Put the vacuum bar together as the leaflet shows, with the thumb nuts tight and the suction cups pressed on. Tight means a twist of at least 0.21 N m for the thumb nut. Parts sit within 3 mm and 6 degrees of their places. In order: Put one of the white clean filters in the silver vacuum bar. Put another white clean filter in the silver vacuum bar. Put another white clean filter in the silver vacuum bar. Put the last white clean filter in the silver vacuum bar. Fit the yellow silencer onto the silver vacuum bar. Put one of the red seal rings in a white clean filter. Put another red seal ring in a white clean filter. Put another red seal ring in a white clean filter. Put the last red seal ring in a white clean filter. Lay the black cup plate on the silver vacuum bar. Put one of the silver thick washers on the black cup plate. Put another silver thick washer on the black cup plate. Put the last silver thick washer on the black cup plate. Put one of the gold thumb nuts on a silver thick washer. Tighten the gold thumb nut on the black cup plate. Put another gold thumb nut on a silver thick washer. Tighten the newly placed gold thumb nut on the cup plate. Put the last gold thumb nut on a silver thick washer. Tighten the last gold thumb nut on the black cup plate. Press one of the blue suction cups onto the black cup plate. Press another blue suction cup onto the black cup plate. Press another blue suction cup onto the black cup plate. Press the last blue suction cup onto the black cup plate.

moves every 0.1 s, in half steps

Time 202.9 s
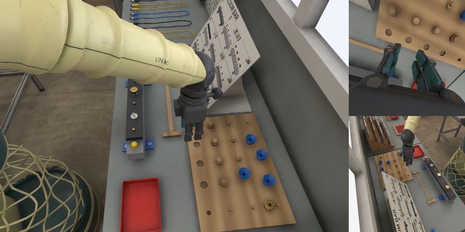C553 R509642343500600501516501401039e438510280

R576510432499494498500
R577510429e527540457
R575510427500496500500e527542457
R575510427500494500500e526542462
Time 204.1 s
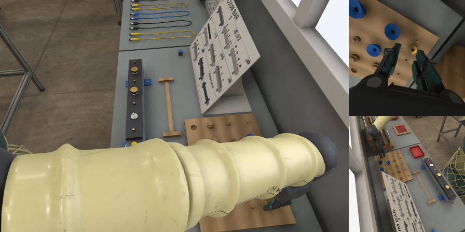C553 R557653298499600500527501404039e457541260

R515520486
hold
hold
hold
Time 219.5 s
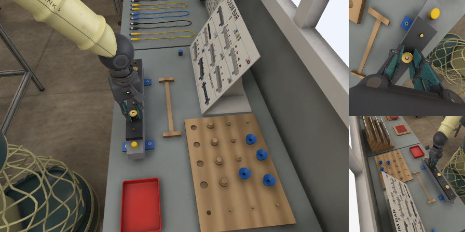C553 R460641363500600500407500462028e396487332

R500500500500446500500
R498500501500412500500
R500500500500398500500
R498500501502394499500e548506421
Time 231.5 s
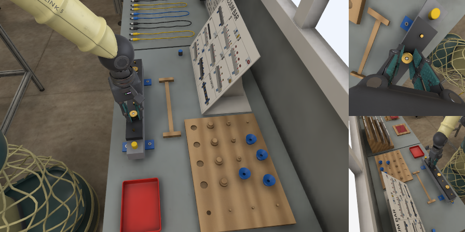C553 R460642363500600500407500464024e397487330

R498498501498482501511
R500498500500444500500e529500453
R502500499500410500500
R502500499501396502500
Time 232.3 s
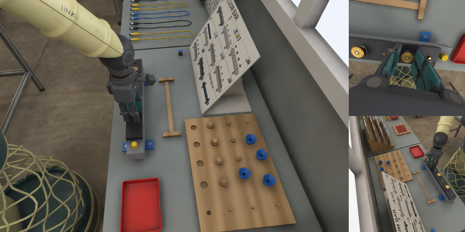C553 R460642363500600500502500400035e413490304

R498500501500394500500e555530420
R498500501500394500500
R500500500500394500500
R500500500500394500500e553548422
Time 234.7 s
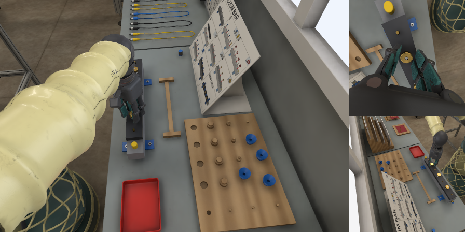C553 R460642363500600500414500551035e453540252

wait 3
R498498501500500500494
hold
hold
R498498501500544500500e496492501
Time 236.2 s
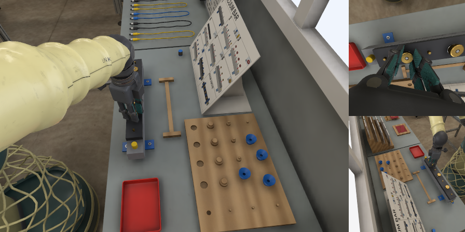C553 R460642363500600500544500590025e446525260

R498500501500600500500e473456531
R498500501498600501500
R498500501498602501500e469450541
R498498501498602501500
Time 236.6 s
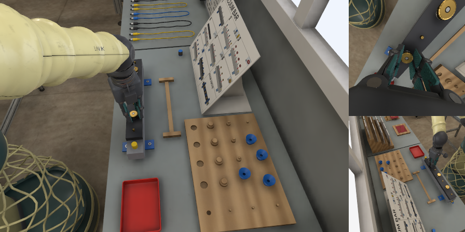C553 R460642363500600501594500533025e439514267

R498498501498600501500e462450549
R498498501498600501500
R498500501500600500500e458450560
R498500501500592500500
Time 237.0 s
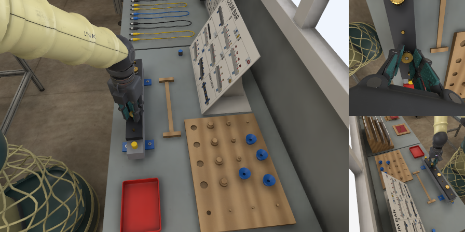C553 R460642363500600501591500458025e430503279

R498498501498582501500
R498498501498578501500e461468555
R498498501497576500500
R498498501499576498500e461472558
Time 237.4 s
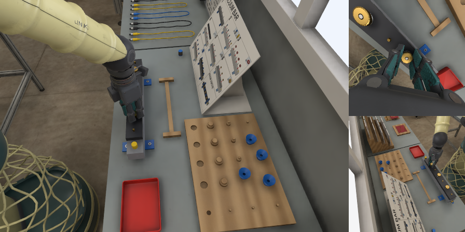C553 R460642363500600501550501414025e422496291

R498498501499578498500
R497498500498578501500
R497498500498574501500
R497498500497556500500
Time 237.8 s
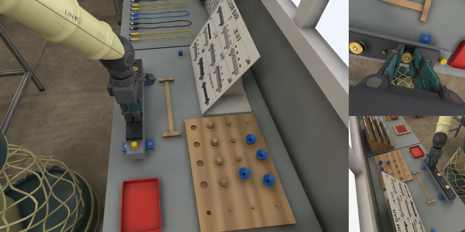C553 R460642363500600501494501400025e414491303

R498498501497538500500
R500500500500488500500
R500500500
hold
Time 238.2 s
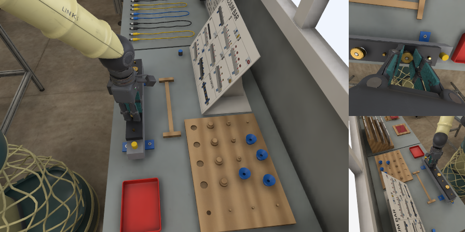C553 R460642363500600500490500401025e413490306

hold
hold
R500500500500498500514
R500500500500498500513
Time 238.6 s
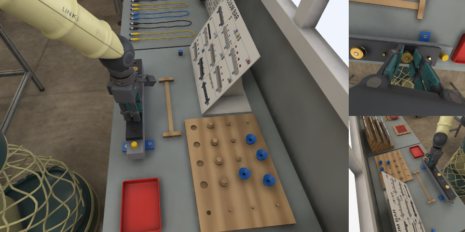C553 R460642363500600500490500401030e413490306

hold
hold
hold
hold
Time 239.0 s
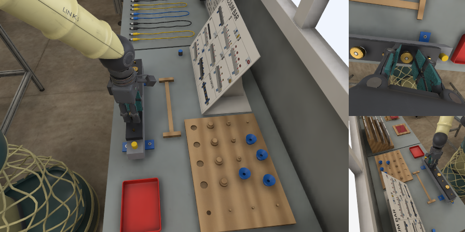C553 R460642363500600500491500400038e413490305

R502476499
R511458494502496499500
R538458481502482499500e511504439
R568474463500468500508
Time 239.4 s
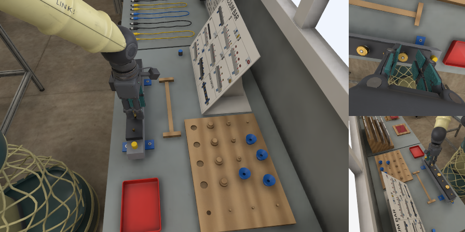C553 R466634360501600501500501400038e412489298

R586494454500460503500
R589506452498456501500
R589510452499456498500
R591512451499456498500e559554432
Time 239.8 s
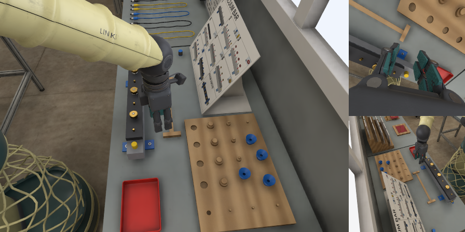C553 R486635350499600501533501406046e425498282

R594518448500454500500
R597522449500454500500
R596520452500454497500
R595518453500454497500e549564452
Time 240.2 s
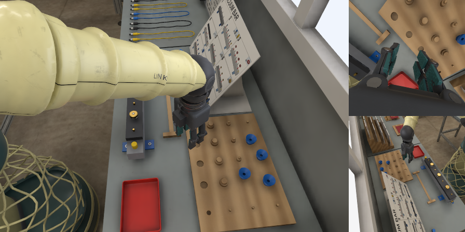C553 R507640338499600501564501423046e437512268

R592518452499456498500e544564456
R591520451499456498500e542564463
R590520454499454498500
R592520455500454497500
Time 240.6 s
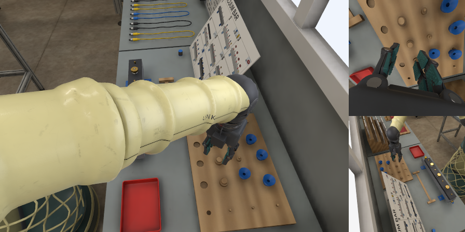C553 R528644327499600500586501449046e447527259

R590528456500456497500
R587534459500458497500
R565538470499470498500e533556497
R539536482499482498500
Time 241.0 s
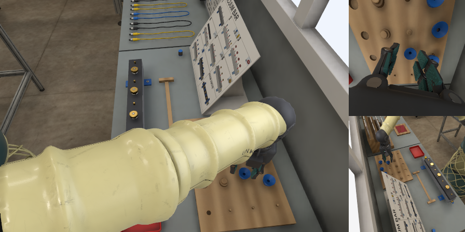C553 R545652319498600500596502474046e455541257

R518522494
hold
hold
hold
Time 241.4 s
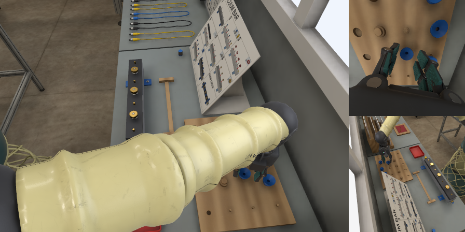C553 R546654318499600500597501476046e457544257

R498510501502502499500
R497518500
R497520500500502497500
R497516500
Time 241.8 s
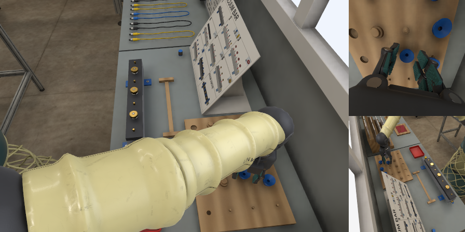C553 R546658318500600500597500475046e457544257

R497508502500500500500
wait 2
R498498501500500500460
R498498501500500500460
R500498500500500500460
hold
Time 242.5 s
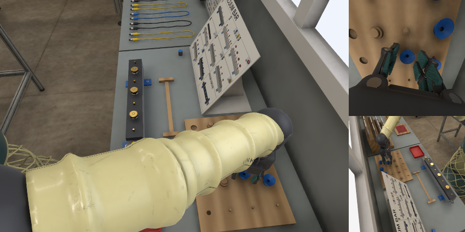C553 R546658318500600500597500475046e458545257

hold
R498498501
R498498501500500500468
hold
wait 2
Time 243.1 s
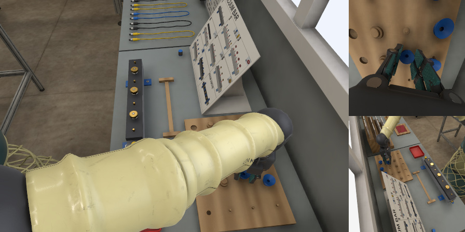C553 R546658318500600500597500475030e458545257

R492478509
R483460521
R466454544499498498500
R447462566499496498500e485464519
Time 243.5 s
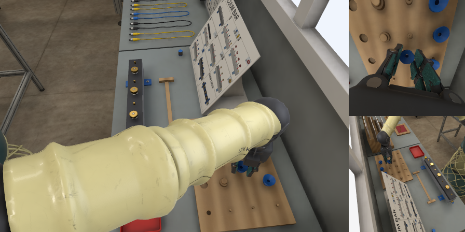C553 R542652323501600501597500475030e455540258

R437468579500496500500e487466525
R435472583501496502500e489466531
R432478582e490466536
R432482582501496502500e489468539
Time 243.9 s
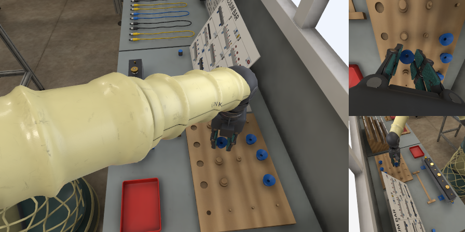C553 R528646341501600500597499478030e452531265

R432482582e489470541
R432480582500496500500e490470543
R432480582500496500500e490472546
R432480582501496502500e489474549
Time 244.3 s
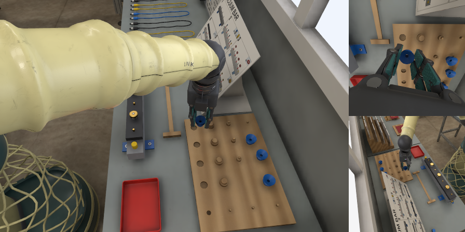C553 R513642359501600500598499481030e450524275

R432482582501496502500e489476551
R435484583500496500500e488476554
R434484581500496500500e487478555
R432482582501496502500e486478554
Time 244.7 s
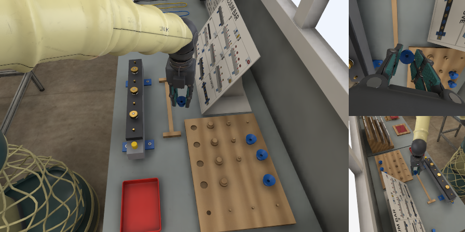C553 R498638377501600500599499484030e446519287

R432482579501496502500e486480554
R435484580e485482557
R435484580500496500500e484484558
R434482581
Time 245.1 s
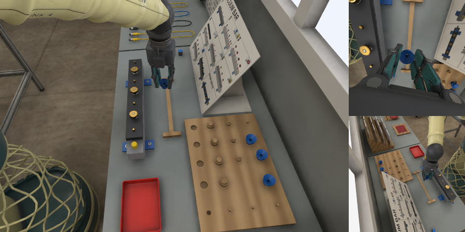C553 R483635395501600500599499486030e443514301

R433482584501496502500
R432484585501496502500
R434488585500496500500e481494565
R436490587500496500500
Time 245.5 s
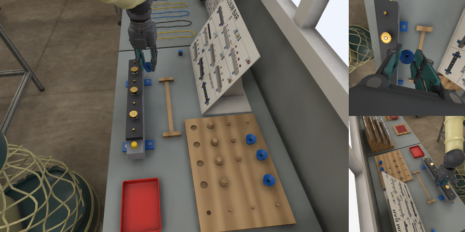C553 R468631414501600500599499489030e438511316

R435498583501496502500
R436508577
R450520556503498500500
R470530533
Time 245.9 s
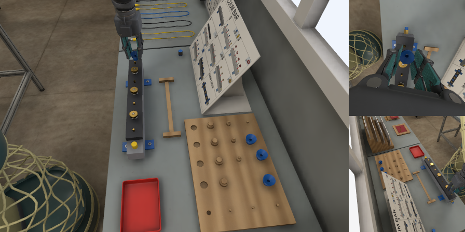C553 R455633430500600500600499491030e433511330

R487522513
R497508502500500500500
hold
hold
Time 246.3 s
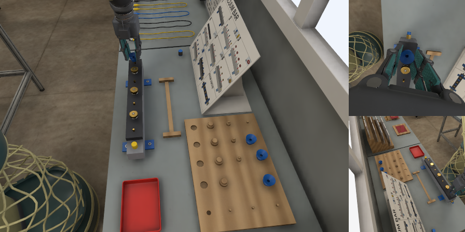C553 R454636431500600500600500492030e433512333

hold
R502502499
R502502499
R500506500
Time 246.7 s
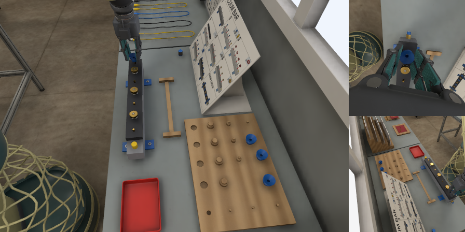C553 R454636431500600500600500492030e433512333

R500510500e508508501
R500512500
R500510500
R498510501
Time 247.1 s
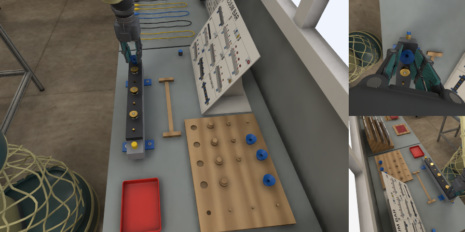C553 R454639431500600500600500492030e434514333

R498510501
R500508500
hold
hold
R498502501
R498500501
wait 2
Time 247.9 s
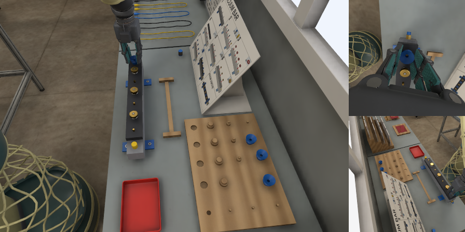C553 R454640431501600500600499492030e434514334

R498500501500500500516
hold
hold
R500498500
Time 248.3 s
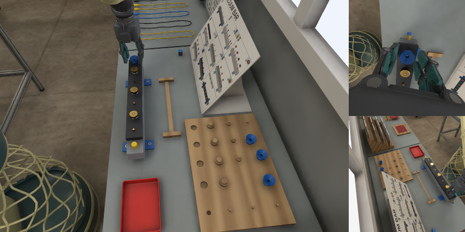C553 R454640432501600500600499492047e434514334

hold
hold
R500500500
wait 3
R500480500
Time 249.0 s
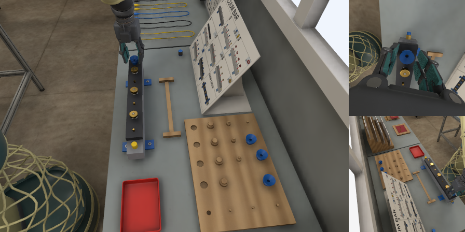C553 R454639431501600500600499492047e434514334

R506462495
R526464478500502500500
R548482458
R570496444500504500500e530510444
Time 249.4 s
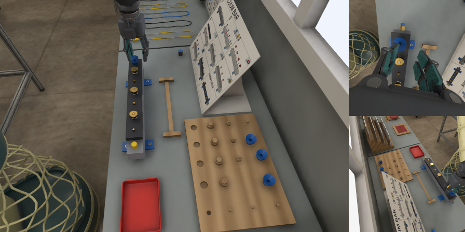C553 R462633425501600500600499490047e435512327

R583502434500504500500e534516439
R585504430500504500500e532516440
R584504428500504500500
R586504432500504500500
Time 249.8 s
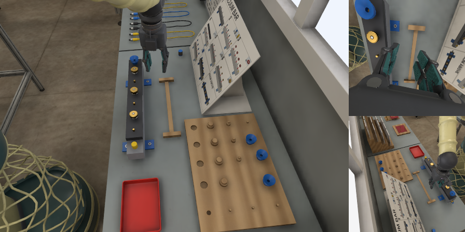C553 R480634410500600501599500487047e442515314

R589506432500504500500
R588508430499504498500e525524451
R588506430499504498500e525526451
R587504429499504498500e522524453
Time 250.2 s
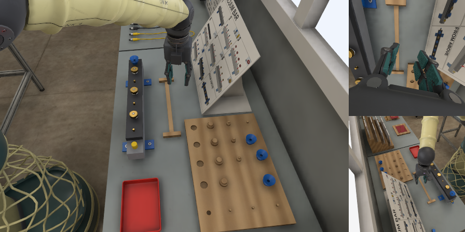C553 R500635394500600501599500484047e448521302

R585504427499506498500e520522454
R583506427
R582506430500504500500
R586508432500504500500
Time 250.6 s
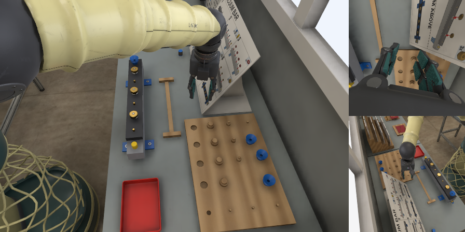C553 R519637378500600501598501481047e453526292

R589506432499504498500e521534469
R586506432499506498500e521534471
R582508430e519532475
R580512434499504498500e520536480
